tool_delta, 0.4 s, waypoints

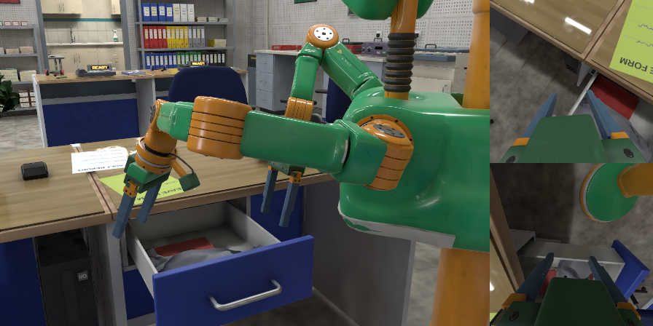R 62 379 871, -21 97 -10, 45 1 -89, 70. L -214 339 740, -39 90 18, 42 0 91, 60. Camera 476, 0 29 96, 100 1 0

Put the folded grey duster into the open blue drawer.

R500500500500500500500 L479517513517491452503
